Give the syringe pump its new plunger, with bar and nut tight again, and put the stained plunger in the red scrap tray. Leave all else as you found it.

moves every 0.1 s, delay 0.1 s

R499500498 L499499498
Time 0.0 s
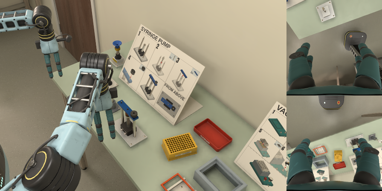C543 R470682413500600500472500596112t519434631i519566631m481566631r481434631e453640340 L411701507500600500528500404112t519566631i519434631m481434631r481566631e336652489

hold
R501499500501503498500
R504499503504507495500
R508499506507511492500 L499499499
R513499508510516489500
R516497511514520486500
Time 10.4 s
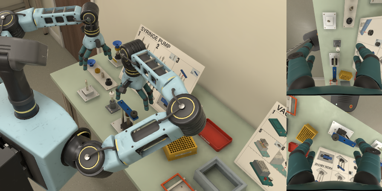C543 R495705459501600501412500548095t519445631i519556631m481556631r481444631e530651390 L453702516500600500582500558096t519555631i519444631m481444631r481556631e377655507

R503527508505514497500t500511500i500489500m500489500r500511500 Lt500489500i500511500m500511500r500489500
R503528508505514497500t500511500i500489500m500489500r500511500 L497498500t500489500i500511500m500511500r500489500
R502523506504512498500t500511500i500489500m500489500r500511500 Lt500489500i500511500m500511500r500489500
R501516504503508498500t500510500i500489500m500489500r500511500 Lt500489500i500511500m500511500r500489500
R500508502t500504500i500496500m500496500r500504500 Lt500496500i500510500m500510500r500490500
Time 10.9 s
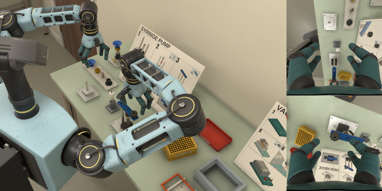C543 R496715462505600506422500563067t519460631i519543631m481543631r481457632e531653392 L452702517500600500581500559067t519540631i519457631m481457631r481543631e376655507

R500503500501502500500t500504500i500496500m500496500r500504500 Lt500495500i500504500m500504500r500496500
Rt500501500i500499500m500499500r500501500 Lt500499500i500500499m500500499r500500499
Rt500506499i500491499m500491499r500509499 Lt500494499i500507499m500507499r500493499
Rt500501500i500497500m500497500r500503500 Lt500499500i500503500m500503500r500497500
Rt500506499i500491499m500491499r500509499 Lt500493499i500511499m500511499r500489499
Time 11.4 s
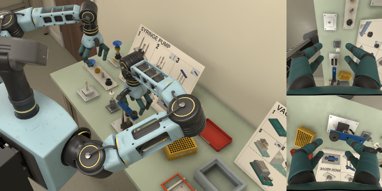C543 R497716462505600507424500565051t519467631i519534631m481534631r481466631e531654392 L452702517500600500581500559050t519533631i519467631m481467631r481533631e376655507

Rt500498500i500501500m500501500r500499500 Lt500501500i500499500m500499500r500501500
R499499499t500498500 Lm500498500
hold
hold
R499499499
hold
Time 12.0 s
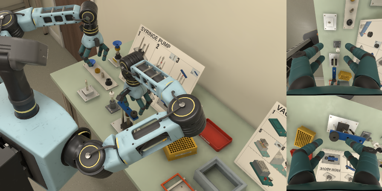C543 R496716462505600507424500565053t519465631i519535631m481535631r481465631e531654392 L452702517500600500581500559051t519534631i519466631m481466631r481534631e376655507

hold
R499503499t500512500i500488500m500488500r500512500
R499507499500500499500
R500513499t500512500i500488500m500488500r500512500
R500517500i500494500m500494500r500506500
R500516500t500505499i500492498m500492498r500508498
R500513499t500504500i500495500m500495500r500505500
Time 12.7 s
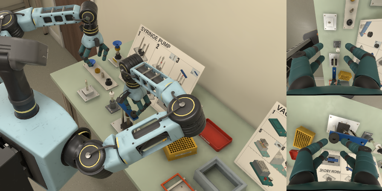C543 R497721463506600507424500565027t519479631i519522631m481522631r481478631e531656394 L452702517500600500581500559052t519534631i519466631m481466631r481534631e376655507

R500507499500499500500t500504499i500494498m500494498r500506498
R499504499500498500500t500510496i500486495m500487495r500513495
R499502500500495500500t500515494i500476490m500479491r500521491
R498501500500492500500t500516494i500475489m500481491r500519491
R498500500500486500500t500517494i500475489m500487494r500513494
